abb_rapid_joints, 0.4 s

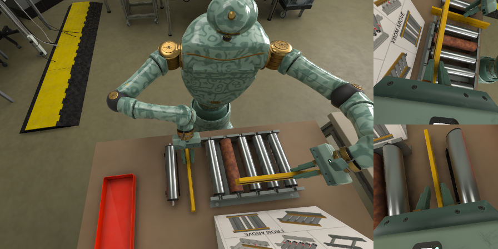R joints 95 46 -84 127 -161 100 43, 546 -153 868, 56 7 -82, 13 -99 0, 26. L joints 106 42 -69 72 -102 107 -84, 633 208 1012, 8 -59 -81, -99 -13 0, 11. Torso joints 191. Base. Camera 781 -136 1583, -50 -3 -87, -2 100 -2
T_ROB_R: MoveAbsJ [94.9,46.2,-84.0,126.8,-160.7,99.5,43.3], vmax, fine, tool0;
T_ROB_R: g_MoveTo 26.2;
T_ROB_L: MoveAbsJ [106.1,42.3,-68.5,71.6,-102.0,106.7,-83.6], vmax, fine, tool0;
T_ROB_L: g_MoveTo 11.2;
Set_torso [191.5];
Set_base [0.0,0.0,0.0];

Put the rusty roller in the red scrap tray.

T_ROB_R: MoveAbsJ [107.9,35.5,-88.5,124.7,-154.8,104.7,49.4], vmax, fine, tool0;
T_ROB_R: g_MoveTo 41.3;
T_ROB_L: MoveAbsJ [106.1,42.4,-68.5,71.7,-102.0,106.8,-83.5], vmax, fine, tool0;
T_ROB_L: g_MoveTo 0.0;
